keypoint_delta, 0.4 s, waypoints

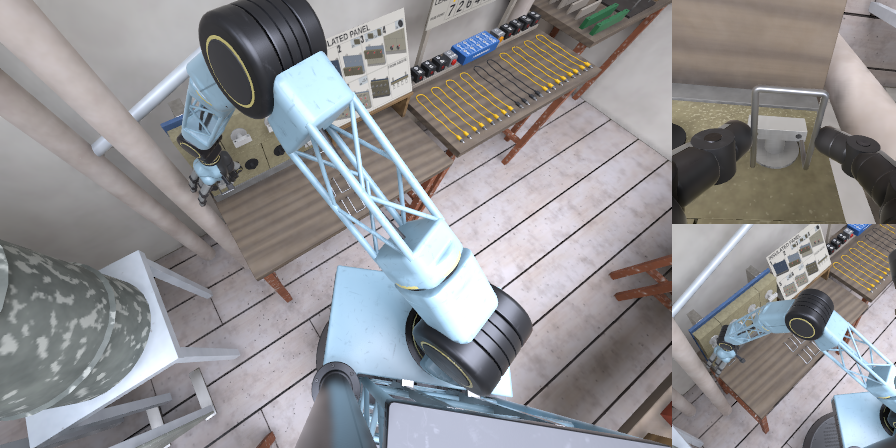R -398 832 545, -17 97 16, -80 -5 -60, 44, tips 0 -35 176, 30 94 176, 0 32 178, -30 94 176. Base. Camera 1015, 0 91 42, 100 0 0

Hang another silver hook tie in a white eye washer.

R495511508494501483518503501t500508498i500500500m500488497 B500500500
